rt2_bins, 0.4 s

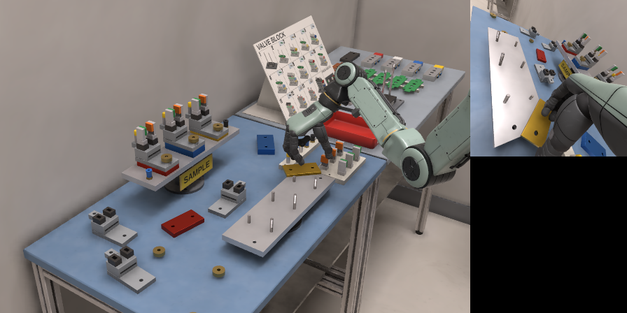R 554 -306 952, 0 0 -100, 86 51 1, 65, tips 12 -22 143, 27 62 147, 5 61 146, -12 37 94. Base. Camera 256 1074 1763, 30 -82 -50, -94 -34 0

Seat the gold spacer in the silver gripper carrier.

0 128 128 128 128 128 128 0 133 134 131 130 173 127 130 174 131 127 137 117 128 128 128
